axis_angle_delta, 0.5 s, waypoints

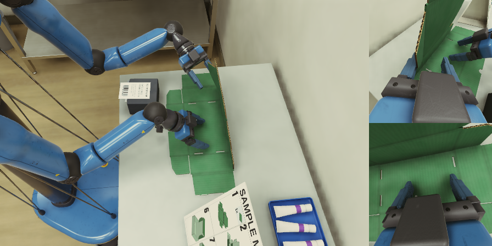R 596 -54 901, 71 1 -71, 1 -100 0, 94. L 631 114 996, 50 -77 -40, -86 -47 -19, 60. Base. Camera 482 -560 1827, 5 51 -86, 100 -9 0

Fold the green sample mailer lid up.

right position: -0.1 0.0 -0.9; rotation: 0.00 1.00 0.00 1.1
left position: 2.6 -0.4 1.1; rotation: -0.75 0.65 -0.06 14.1; gripper: 7.1
